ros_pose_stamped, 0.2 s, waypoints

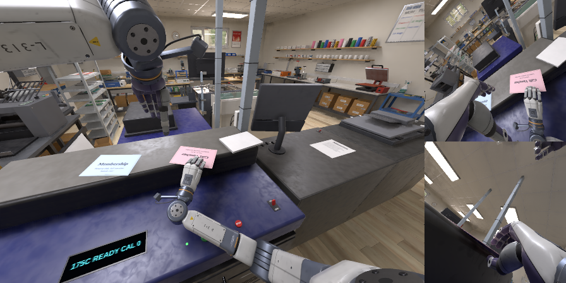R 636 -132 4, 77 -55 -33, 27 -19 94, 24, tips 15 27 124, 21 67 125, 4 66 125, -12 67 122, -28 68 109. L 520 -30 287, 0 0 -100, -100 0 0, 96, tips 15 12 123, 21 -106 124, 4 -106 125, -13 -107 122, -28 -104 102. Base. Head -20 32. Camera 134 -31 447, 80 -29 -53, -34 -94 0
right_pose: {position: {x: 0.6357, y: -0.1325, z: 0.0035}, orientation: {x: 0.725, y: 0.372, z: 0.265, w: 0.516}}
right_gripper: {position: 0.0241}
right_thumb: {thumb_x: 0.0152, thumb_y: 0.0271, thumb_z: 0.1242}
right_index: {index_x: 0.0208, index_y: 0.0666, index_z: 0.1250}
right_middle: {middle_x: 0.0038, middle_y: 0.0659, middle_z: 0.1253}
right_ring: {ring_x: -0.0122, ring_y: 0.0669, ring_z: 0.1215}
right_little: {little_x: -0.0278, little_y: 0.0683, little_z: 0.1092}
left_pose: {position: {x: 0.5200, y: -0.0295, z: 0.2867}, orientation: {x: 0.708, y: -0.707, z: 0.001, w: 0.000}}
left_gripper: {position: 0.0960}
left_thumb: {thumb_x: 0.0150, thumb_y: 0.0120, thumb_z: 0.1231}
left_index: {index_x: 0.0211, index_y: -0.1056, index_z: 0.1242}
left_middle: {middle_x: 0.0040, middle_y: -0.1062, middle_z: 0.1253}
left_ring: {ring_x: -0.0126, ring_y: -0.1069, ring_z: 0.1215}
left_little: {little_x: -0.0282, little_y: -0.1044, little_z: 0.1022}
base: {forward: 0.0000, left: 0.0000, turn_left: 0.000}
head: {pan: -0.350, tilt: 0.557}

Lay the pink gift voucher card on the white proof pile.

right_pose: {position: {x: 0.6357, y: -0.1330, z: 0.0038}, orientation: {x: 0.724, y: 0.371, z: 0.265, w: 0.517}}
right_gripper: {position: 0.0189}
right_thumb: {thumb_x: 0.0152, thumb_y: 0.0291, thumb_z: 0.1242}
right_index: {index_x: 0.0208, index_y: 0.0656, index_z: 0.1250}
right_middle: {middle_x: 0.0038, middle_y: 0.0649, middle_z: 0.1253}
right_ring: {ring_x: -0.0123, ring_y: 0.0670, ring_z: 0.1216}
right_little: {little_x: -0.0277, little_y: 0.0680, little_z: 0.1092}
left_pose: {position: {x: 0.5200, y: -0.0297, z: 0.2867}, orientation: {x: 0.707, y: -0.707, z: 0.001, w: 0.000}}
head: {pan: -0.352, tilt: 0.556}
